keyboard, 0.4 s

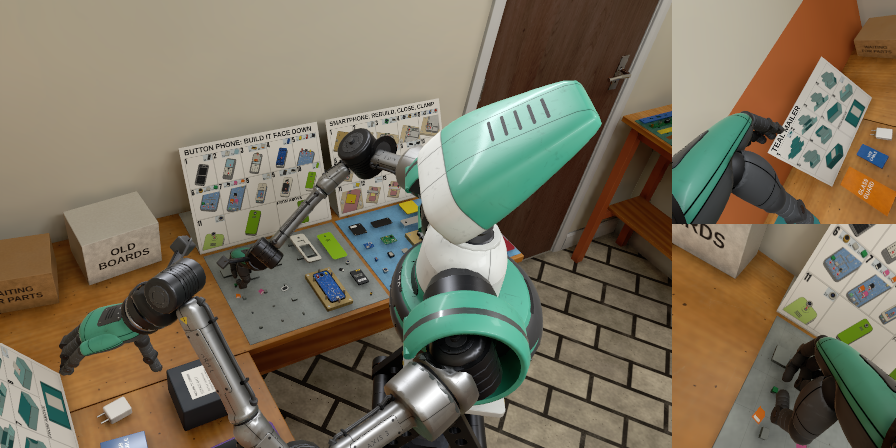R -132 1257 1215, -10 99 -2, -44 -2 90, 3, tips 17 34 106, 18 60 108, 6 44 74, -10 40 66, -21 39 60. L -243 806 600, 0 100 0, 100 0 -9, 96, tips 15 12 123, 21 -106 124, 4 -106 125, -13 -107 122, -28 -104 102. Base. Camera 2098, 7 64 76, 99 -11 0

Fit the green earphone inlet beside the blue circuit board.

R> a1 f6 s1
